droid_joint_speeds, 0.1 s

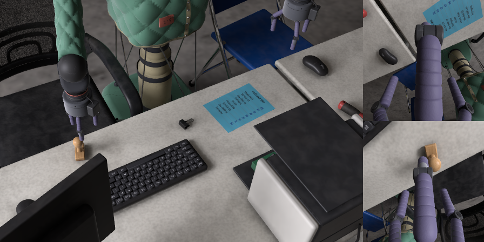R joints 33 41 8 69 -21 53 -22, 546 -534 128, 0 1 -100, 0 -100 -1, 66. L joints -8 41 4 72 -22 67 18, 636 137 288, 0 0 -100, 0 -100 0, 102. Torso joints 230. Camera 1479 -790 1265, -55 35 -76, 50 87 4

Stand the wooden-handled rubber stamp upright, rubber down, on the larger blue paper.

[0.05, 0.08, 0.00, -0.08, 0.01, -0.01, -0.05, 0.35, 0.00, 0.00, 0.00, 0.00, 0.00, 0.00, 0.00, 0.00, 0.000]
